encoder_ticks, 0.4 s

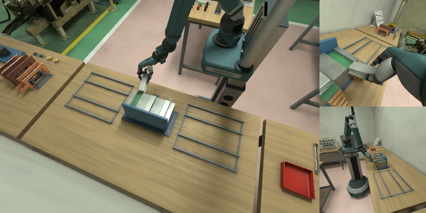R joints -37 30 135 -30 39, 430 319 142, -3 45 -89, 99 11 2, 15, tips 16 25 124, 15 65 125, 7 45 63. Torso joints 743. Base. Camera 138 839 842, 18 -47 -87, -94 -35 -1
1628,2392,3579,1702,2496,15,16,25,124,15,65,125,7,45,63,743,0,0,2048

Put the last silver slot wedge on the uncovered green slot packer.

1636,2424,3577,1679,2485,0,19,48,117,19,44,117,7,45,63,743,0,0,2048
